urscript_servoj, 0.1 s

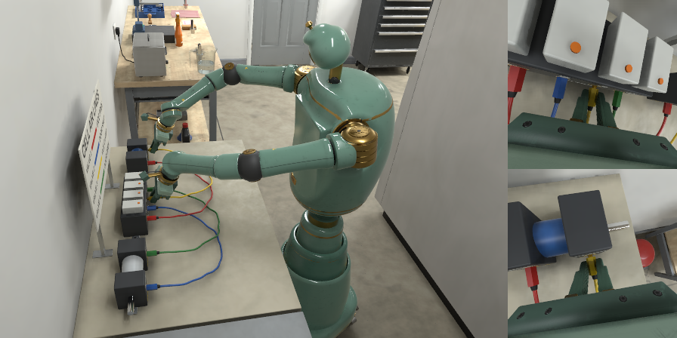R joints 93 36 -116 62 -117 55 -159, 659 -360 912, 41 -15 -90, 0 -99 17, 15. L joints 85 -1 -106 44 -107 50 -138, 658 -26 911, 41 -28 -87, 0 -95 31, 15. Torso joints 364. Base. Camera 588 1165 1843, -20 -80 -57, -98 20 5
servoj([1.6194, 0.6330, -2.0304, 1.0780, -2.0461, 0.9682, -2.7830]) # right
rq_move(219) # right
servoj([1.4896, -0.0211, -1.8512, 0.7615, -1.8746, 0.8652, -2.4144]) # left
rq_move(219) # left
set_torso([0.364])
set_base([0.000, 0.000, 0.0000])

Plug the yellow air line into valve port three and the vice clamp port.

servoj([1.5950, 0.5903, -2.0113, 0.9870, -2.0077, 0.9549, -2.8380]) # right
rq_move(254) # right
servoj([1.4621, -0.0765, -1.8207, 0.6190, -1.8249, 0.8657, -2.5331]) # left
rq_move(254) # left
set_base([0.000, 0.000, -0.0002])
